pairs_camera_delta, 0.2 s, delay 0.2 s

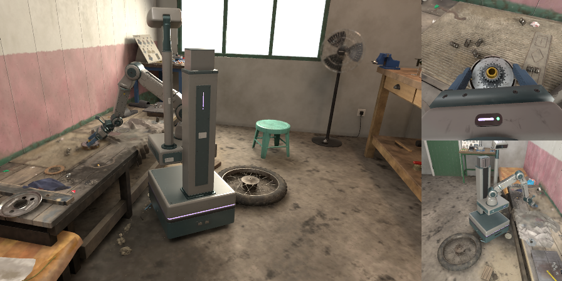R -781 5 1921, -79 61 3, -26 -38 89, 96. Base. Camera 750, 3 -94 -35

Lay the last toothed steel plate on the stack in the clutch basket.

position x=+0 y=+1 z=+0 grip=+14
